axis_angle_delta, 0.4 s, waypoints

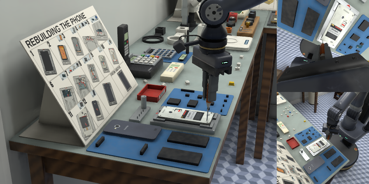R 427 57 99, 0 0 -100, 69 -72 1, 13. Base. Camera 254 1055 537, 32 -86 -39, -94 -34 -2

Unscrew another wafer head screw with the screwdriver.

position: -0.1 0.2 0.0; rotation: 0.01 0.00 -1.00 51.7; gripper: 0.0
base: 0.0 0.0 0.0
